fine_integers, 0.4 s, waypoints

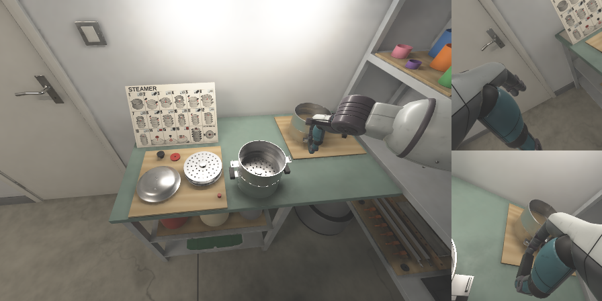R 642 -419 177, 1 -1 -100, 93 -37 1, 28, tips 22 25 153, 23 91 155, 9 56 78. L 498 665 263, 0 0 -100, -100 0 0, 119, tips 21 14 152, 30 -130 154, 6 -130 154. Base. Head -8 47. Camera 184 -11 683, 68 -9 -73, -14 -99 0
64177,-41854,17736,25846,17627,84,2827,2167,2479,15320,2302,9084,15468,879,5609,7837,49835,66461,26283,22209,-22210,8,11900,2138,1350,15194,2992,-12959,15360,576,-13010,15448,0,0,0,-1395,8208

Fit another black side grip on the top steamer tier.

61975,-34243,18459,22662,21679,142,1275,2370,4857,14815,2586,6745,14952,882,5612,7828,49923,66416,26306,22208,-22211,1,11900,2138,1349,15195,2992,-12956,15361,576,-13007,15449,-5,20,1,-1397,8207
